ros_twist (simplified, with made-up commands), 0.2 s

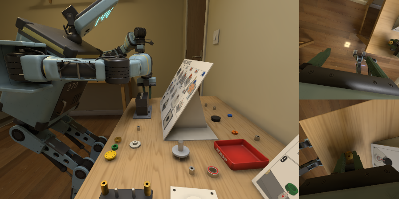R 500 84 45, 0 0 -100, 100 0 0, 23. L 448 363 248, 0 0 -100, 0 -100 0, 110. Base. Camera 570 -757 297, -6 95 -30, 100 5 -5

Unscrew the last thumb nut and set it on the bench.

right_twist: {linear: {x: -0.001, y: 0.000, z: -0.028}, angular: {x: 0.00, y: 0.00, z: 0.00}}
right_gripper: {position: 0.017}
left_twist: {linear: {x: 0.000, y: 0.000, z: 0.000}, angular: {x: 0.00, y: 0.00, z: 0.00}}
left_gripper: {position: 0.110}
cmd_vel: {linear: {x: 0.000, y: 0.000}, angular: {z: 0.00}}
